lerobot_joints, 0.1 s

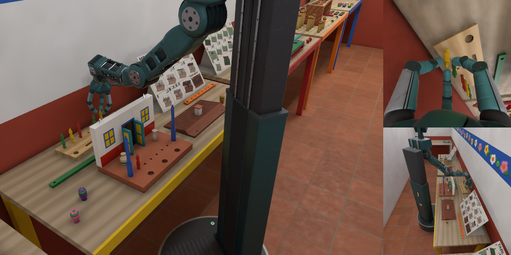R joints 59 41 50 -23 -63 -124, 368 -500 91, 17 4 -98, 27 96 8, 24, tips 0 -20 152, 18 10 153, -17 10 153. Torso joints 710. Base. Camera 424 821 774, -30 -79 -53, -94 35 0
{"j1.pos": 58.7, "j2.pos": 41.5, "j3.pos": 50.1, "j4.pos": -22.5, "j5.pos": -62.6, "j6.pos": -124.4, "grip.pos": 16, "thumb_x.pos": 0.0, "thumb_y.pos": -19.9, "thumb_z.pos": 152.2, "index_x.pos": 17.7, "index_y.pos": 10.2, "index_z.pos": 152.7, "middle_x.pos": -17.3, "middle_y.pos": 10.0, "middle_z.pos": 152.6, "t1.pos": 709.8, "forward.pos": 0.0, "left.pos": 0.0, "turn_left.pos": 0.0}

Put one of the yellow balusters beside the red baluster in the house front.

{"j1.pos": 58.6, "j2.pos": 41.5, "j3.pos": 47.5, "j4.pos": -23.3, "j5.pos": -60.0, "j6.pos": -123.0, "grip.pos": 16, "thumb_x.pos": 0.0, "thumb_y.pos": -19.9, "thumb_z.pos": 152.2, "index_x.pos": 17.9, "index_y.pos": 10.2, "index_z.pos": 152.6, "middle_x.pos": -17.4, "middle_y.pos": 9.9, "middle_z.pos": 152.6, "t1.pos": 709.8, "forward.pos": 0.0, "left.pos": 0.0, "turn_left.pos": 0.0}
